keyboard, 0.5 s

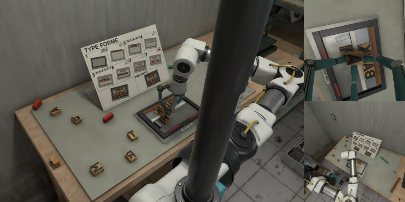R 119 772 811, -9 98 18, 6 -18 98, 27, tips 0 -27 199, 25 15 199, -3 1 198. Base. Camera 854, 4 67 74, 100 -5 0

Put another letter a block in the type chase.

> d19 f10 w6 q8 j1 x15
